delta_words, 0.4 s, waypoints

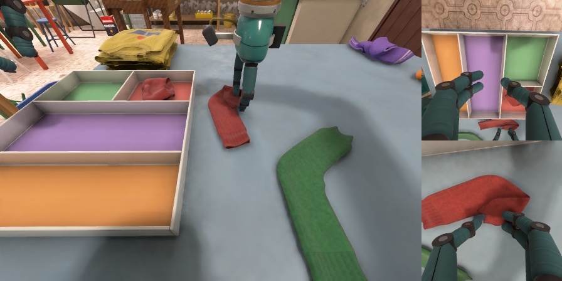R 70 190 296, 1 100 5, 6 -5 100, 35, tips 0 -27 146, 12 26 147, -12 25 147. L -273 74 223, 0 100 1, 3 -1 100, 30, tips 0 24 146, 12 -23 147, -12 -22 147. Base. Head 0 49. Camera 212, 0 75 66, 100 0 0

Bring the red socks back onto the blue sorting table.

R down 3 open 1t500500500i500500500m500500500 L open 1t500500500i500500500m500500500 B500500500
